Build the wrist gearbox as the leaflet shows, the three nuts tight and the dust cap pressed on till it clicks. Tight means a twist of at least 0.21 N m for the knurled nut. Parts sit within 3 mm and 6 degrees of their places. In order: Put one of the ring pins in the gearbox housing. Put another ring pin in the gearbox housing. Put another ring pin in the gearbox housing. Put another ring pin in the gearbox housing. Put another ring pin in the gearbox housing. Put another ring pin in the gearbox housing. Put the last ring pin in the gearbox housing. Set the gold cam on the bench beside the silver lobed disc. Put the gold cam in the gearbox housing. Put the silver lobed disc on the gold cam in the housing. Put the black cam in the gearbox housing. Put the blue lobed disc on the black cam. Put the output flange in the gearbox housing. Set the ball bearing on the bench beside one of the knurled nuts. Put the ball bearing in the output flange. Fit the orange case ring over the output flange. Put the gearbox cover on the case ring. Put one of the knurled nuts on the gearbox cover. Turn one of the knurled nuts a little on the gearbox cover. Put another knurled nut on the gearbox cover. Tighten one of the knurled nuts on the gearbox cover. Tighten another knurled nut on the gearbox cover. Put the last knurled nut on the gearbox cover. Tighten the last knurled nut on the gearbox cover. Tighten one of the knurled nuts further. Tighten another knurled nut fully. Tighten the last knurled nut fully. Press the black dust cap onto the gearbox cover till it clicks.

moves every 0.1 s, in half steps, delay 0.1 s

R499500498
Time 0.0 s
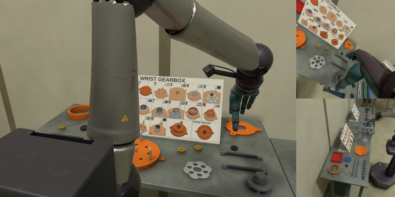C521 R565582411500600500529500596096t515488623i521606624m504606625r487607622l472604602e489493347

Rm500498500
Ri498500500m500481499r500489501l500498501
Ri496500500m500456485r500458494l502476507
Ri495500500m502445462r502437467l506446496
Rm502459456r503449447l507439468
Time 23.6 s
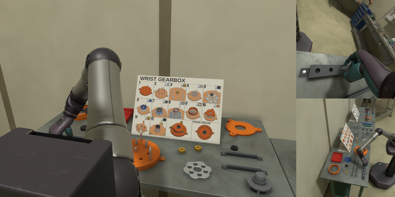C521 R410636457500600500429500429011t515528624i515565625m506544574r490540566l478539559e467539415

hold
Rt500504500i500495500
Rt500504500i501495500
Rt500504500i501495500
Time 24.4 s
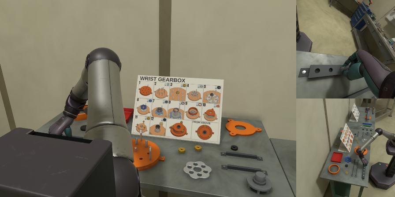C521 R410636456500600500429500429002t515534625i516558626m506544575r490540566l478539559e467539415

Rt501511496m500500497
R501496497t501512496m500500497r500500497l501501497
R501486497i501489496m500500497r500500497l501501497
R506472498m500500497r500500497
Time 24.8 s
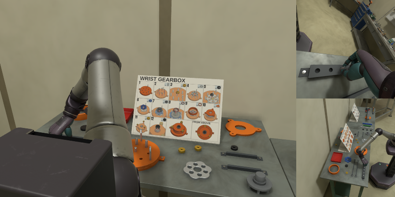C521 R410636457500600500429500429000t515535624i517557626m506544571r490540563l479539556e467539415

R522456501500498500500t501510497m500500497r500500497l500500498
R544448505500496500500
R578452510500494500500m500500497r500501497l500500498
R606462514500492500500
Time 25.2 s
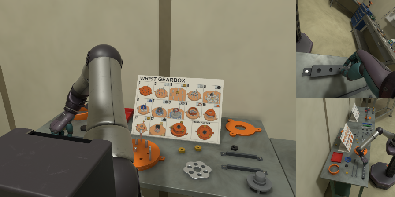C521 R412630457500600500430500429001t515535624i516557625m507544568r491540559l479540554e469536413

R624474517500490500500m500500497l500501498
R633484517500488500500m500500497r499501499e551492498
R636492518500488500500
R637496520500488500500
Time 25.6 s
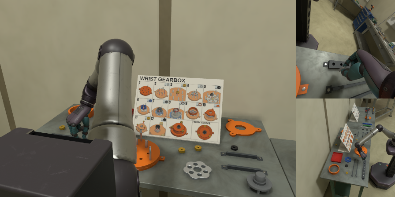C521 R431625460500600500434500425001t515535624i516557625m507544564r490541557l479541551e478532412

R637498520500488500500m500501499r500501499l500501500
R637500520500488500500
R636504518499490498500
R629508517499490498500
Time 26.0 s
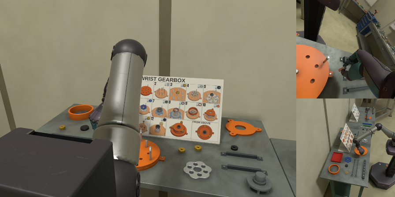C521 R456625464499600500440500420001t515535624i516557625m507545563r490542556l478542551e489534412

R603518513
R571526509
R538522503500498500500
hold
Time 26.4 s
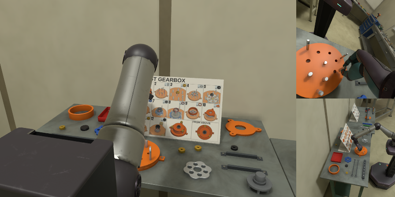C521 R471628466500600500443500418001t515535624i516557625m507545563r490542556l478542551e494537413

hold
hold
hold
R501500497
R500504496
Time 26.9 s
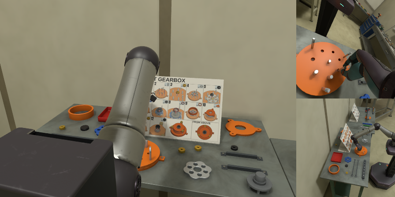C521 R474630467500600500443500418001t515535624i516557625m507545563r490542556l478542551e494538414

R502508495
R502510495
R502510495
R501512497
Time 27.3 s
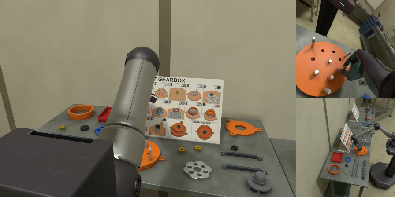C521 R474631466500600500443500418001t515535624i516557625m507545563r490542556l478542551e495539414

R501512497
R501512497
R501510497
R501510497
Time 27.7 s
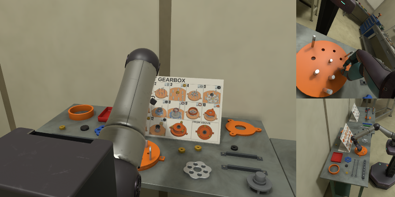C521 R474633466500600500443500418001t515535624i516557625m507545563r490542556l478542551e495539415

R501508497
hold
hold
R501500497
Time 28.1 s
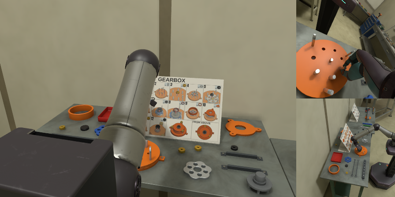C521 R474635466500600500443500418001t515535624i516557625m507545563r490542556l478542551e495540415

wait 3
Rt501508498i501492497r500501500
Rt500503499i500497499r500501500
Rt500499500i500501500r500499500
Rt500497500i500503500r500499500
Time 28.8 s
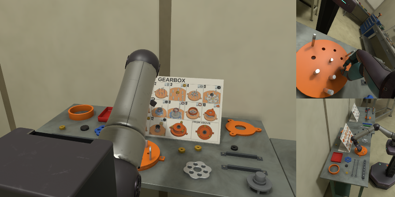C521 R474635466500600500443500418001t515535624i516557625m507545563r490543556l478542551e495540415

Rt500495500i499505500
Rt500494500i499507500m500499505r500498503l500499501
Rt500497500m500499504r500499506l501498505
Ri500503500m500499507r500499506l500499504
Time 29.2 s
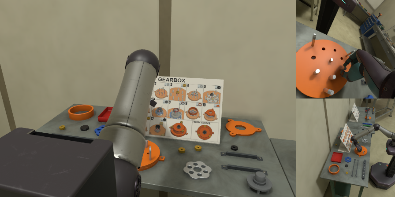C521 R474635466500600500443500418009t515530624i515562625m507545564r490541557l478541551e495540415

R501494497m499500504r500500503l500499503
R497472497m499501504r500500502l500500502
R488448497500502500500m500500502r500500502e486472488
R451440493500506500500m500500502l500500502
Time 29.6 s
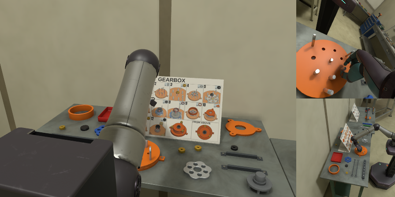C521 R473634466500600500443500418011t515529624i515566625m506544570r490540563l478540556e495540415

R412446487500510500500m500500502r500500502
R379462486500514500500m500500502r500500502l500500502
R365476484500518500500m500500502
R360486483500520500500l501500501
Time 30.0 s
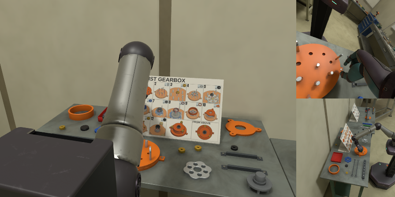C521 R462625465500600500439500421011t515529624i515566625m506544572r490540565l478540558e489534413

R360492483500520500500m500500501l501499501
R360494483501522502500
R360498483501522502500
R360500482501522502500e438502498
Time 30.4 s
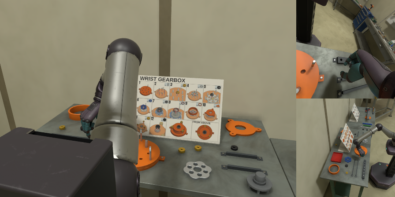C521 R435624463500600500429500429011t515529624i515566625m506544574r490540566l479539560e479532412

R358502482500520500500
R360504483502520499500
R367508485503516501500
R394516486501514502500
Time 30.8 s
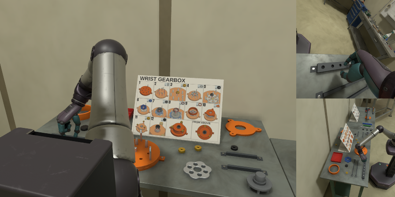C521 R415624461501600499422500437011t515529624i515566625m506544574r490540566l479539560e470533412

R425524488
R460520493
hold
hold
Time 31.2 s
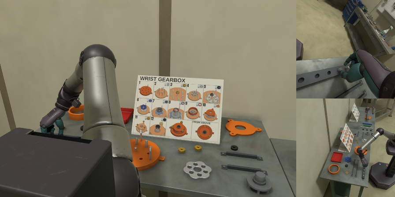C521 R399628459500600499419500442011t515529624i515566625m506544574r490540566l479539560e463536413

hold
hold
R501514497
R504526498503500501500
R504536498
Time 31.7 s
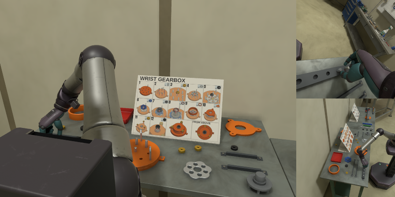C521 R399629459500600500419500442011t515529624i515566625m506544574r490540566l479539560e463537413

R504534498
R501528497
R501520497
R501510497
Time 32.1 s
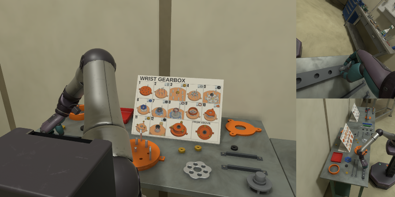C521 R399634459500600501419500442011t515529624i515566625m506544574r490540566l479539560e463539414

hold
hold
Rt500504500i500495500
hold
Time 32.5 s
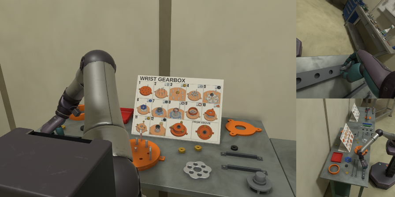C521 R399636459500600501419500442010t515529624i515565625m506544574r490540566l479539560e463540415

Rt500504500i500495500
Rt500504500i501495500
Ri501495500
Rt500503500i501495500
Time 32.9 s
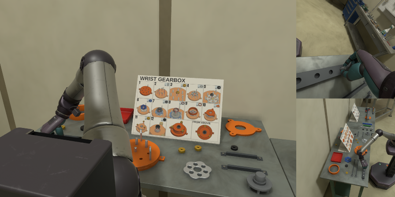C521 R399636459500600501419500442002t515534624i516559626m506544574r490540566l479539560e463540415

Rt500501499i500497499
Rt501506498i501494497m500500499r500500499l500500499
Rt501510497i501490496m500500497r500500497l500500497
Rt501512496l501500497
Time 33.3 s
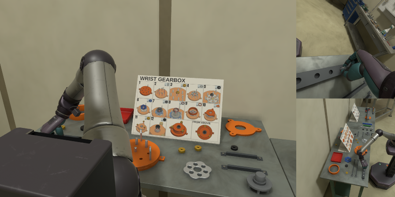C521 R399636459500600501419500442001t515534624i516557625m506544573r490540565l479539559e463540415

R501496497t501511497m500500497r500500497
R501486497i502490497m500500497r500500497l501501497
R503470497m500500497
R512448497m500500497r500500497l500500498
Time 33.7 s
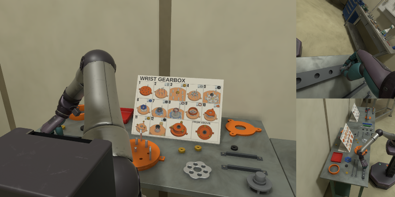C521 R399635459500600501419500442000t515535624i516557625m506544569r490540562l479539555e463540415

R529432496m500500497r500500497l500500498
R559426495e530448474
R590430492m500500497r500501497l500501498
R613442491
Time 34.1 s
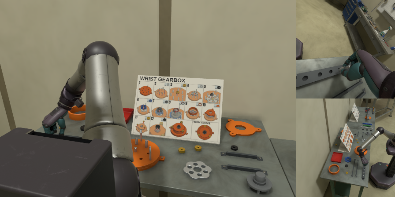C521 R405625459500600501419500442000t515535624i517557626m506544566r491540559l479540553e466534412

R627454492
R633466491t502510497i501490496m500501498r499501499l500501499
R635474490
R635480490
